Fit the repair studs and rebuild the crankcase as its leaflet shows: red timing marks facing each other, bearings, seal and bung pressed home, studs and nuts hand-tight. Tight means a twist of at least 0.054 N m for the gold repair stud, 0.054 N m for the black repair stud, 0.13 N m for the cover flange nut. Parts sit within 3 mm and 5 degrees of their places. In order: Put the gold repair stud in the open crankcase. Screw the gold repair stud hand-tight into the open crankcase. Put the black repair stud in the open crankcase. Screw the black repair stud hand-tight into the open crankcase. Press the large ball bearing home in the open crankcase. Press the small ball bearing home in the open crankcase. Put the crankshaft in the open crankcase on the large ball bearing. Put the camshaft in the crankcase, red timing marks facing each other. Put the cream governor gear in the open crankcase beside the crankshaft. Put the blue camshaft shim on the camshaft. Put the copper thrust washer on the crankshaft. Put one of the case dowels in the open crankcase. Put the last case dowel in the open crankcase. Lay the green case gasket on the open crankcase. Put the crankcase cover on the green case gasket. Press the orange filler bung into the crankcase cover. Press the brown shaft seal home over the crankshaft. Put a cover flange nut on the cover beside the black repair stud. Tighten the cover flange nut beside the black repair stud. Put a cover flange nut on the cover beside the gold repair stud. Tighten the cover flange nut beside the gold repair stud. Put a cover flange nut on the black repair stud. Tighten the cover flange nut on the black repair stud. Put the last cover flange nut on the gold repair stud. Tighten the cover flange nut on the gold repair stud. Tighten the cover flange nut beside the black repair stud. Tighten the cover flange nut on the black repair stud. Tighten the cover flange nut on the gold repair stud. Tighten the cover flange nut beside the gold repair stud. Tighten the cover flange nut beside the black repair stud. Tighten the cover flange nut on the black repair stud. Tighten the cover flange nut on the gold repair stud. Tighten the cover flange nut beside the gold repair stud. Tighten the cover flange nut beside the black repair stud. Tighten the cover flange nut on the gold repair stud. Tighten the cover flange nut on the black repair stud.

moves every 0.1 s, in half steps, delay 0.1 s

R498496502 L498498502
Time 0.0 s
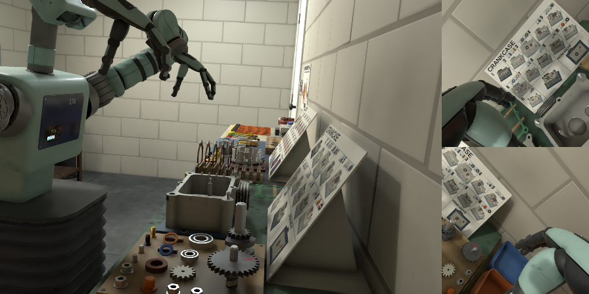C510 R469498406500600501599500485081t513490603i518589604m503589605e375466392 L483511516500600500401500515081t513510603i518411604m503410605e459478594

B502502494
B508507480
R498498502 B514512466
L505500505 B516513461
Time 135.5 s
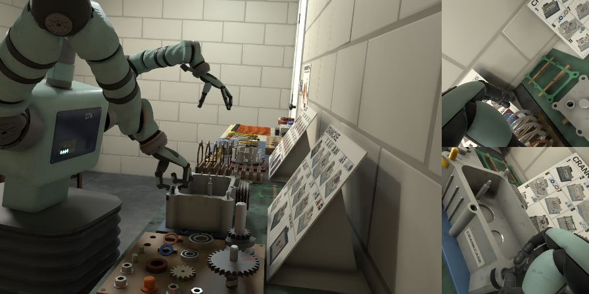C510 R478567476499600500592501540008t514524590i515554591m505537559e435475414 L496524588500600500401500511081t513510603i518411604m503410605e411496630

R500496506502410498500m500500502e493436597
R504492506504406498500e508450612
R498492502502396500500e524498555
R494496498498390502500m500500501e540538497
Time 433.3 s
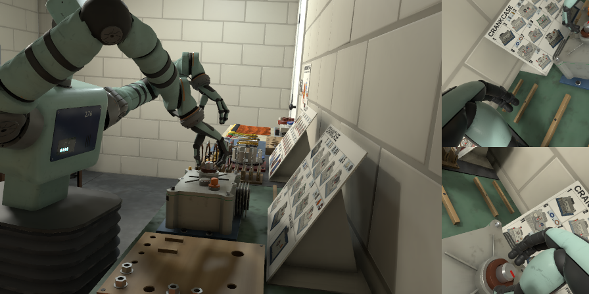C510 R497555506499600500597501523039t513514604i519565605m506565605e447475440 L495534573500600500410500544066t513500605i520421606m505422605e429515637

hold
hold
Rt500503500i501497500m500497500
Rt500505500i501495500m500495500
Ri500495500
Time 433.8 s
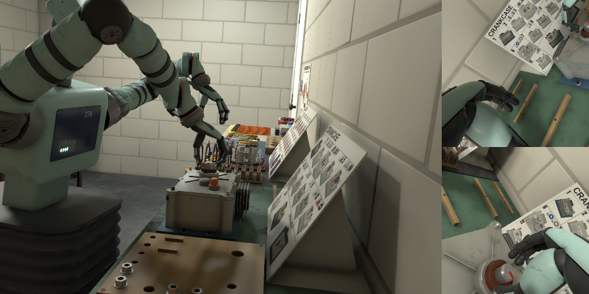C510 R497554506500600500597500524038t513514604i520565605m506564605e447475440 L495534573500600500410500544066t513500605i520421606m505422605e429515637

Rt500504500i500494500m500495500
Rt500503500m500496500
Rt500503500
Rt500499500m500499500
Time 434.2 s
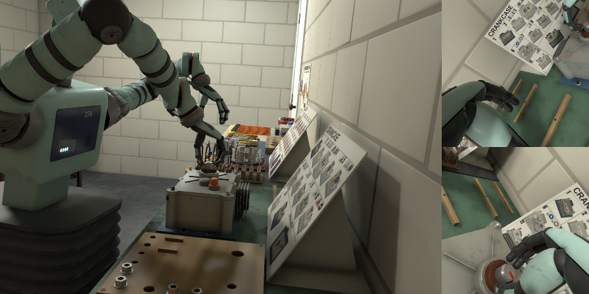C510 R497554506500600500597500524027t513519604i520559606m506558605e447475440 L495534573500600500410500544066t513500605i520421606m505422605e429515637

Rt500507499i499495499m500496499
R498498498t499500500i500499500m500500501
R498504498t500505499i500497499m500497499
R498510496t500499501i500502501m500502501
R498510498i500502500m500501500
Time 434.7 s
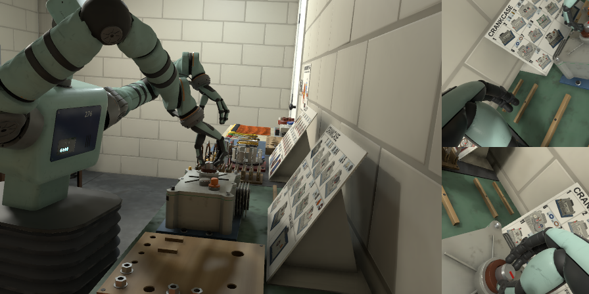C510 R497555506500600500597500524022t513522604i520556605m506556605e447475440 L495534573500600500410500544066t513500605i520421606m505422605e429515637

R498508500
R496506498
R496508498t500499500m500501500
hold
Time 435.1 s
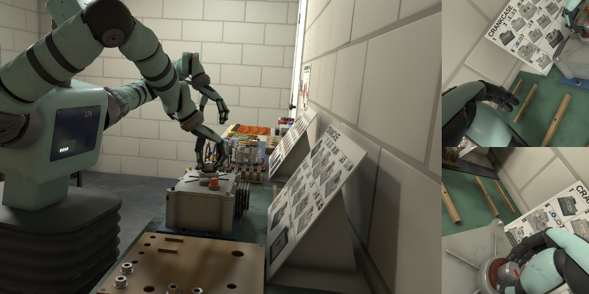C510 R497557506500600500597500524023t513522604i520557605m505557605e448476440 L495534573500600500410500544066t513500605i520421606m505422605e429515637

hold
Rm500501501
Ri500501501
hold
Rt500497501i500505502m500503501
Rt500487502i500515502m500511502
Rt500477501i499526501m499519503
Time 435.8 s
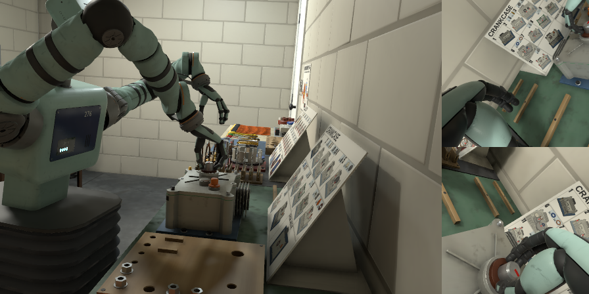C510 R497557506501600501597499524024t513520605i520557605m505557605e448476440 L495534573500600500410500544066t513500605i520421606m505422605e429515637

Rt500473498i500530499m499524501
Rt500479497i499524498m498525499
Ri499511497m499517498
R496496498
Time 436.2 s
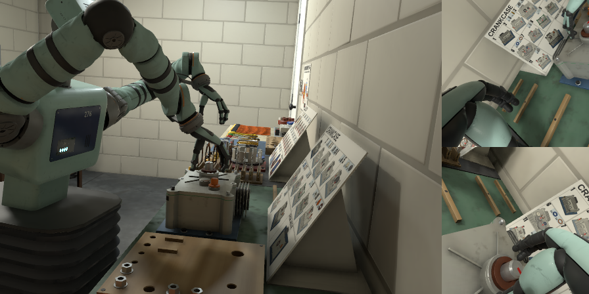C510 R497558506500600500597500524075t513495605i519585606m504580607e448477440 L495534573500600500410500544066t513500605i520421606m505422605e429515637

hold
R496494496t500502501i500495501m500498500
R498484494t500508501i500488501m500491499
R495474486500498500500t500511501i500485501m500488500
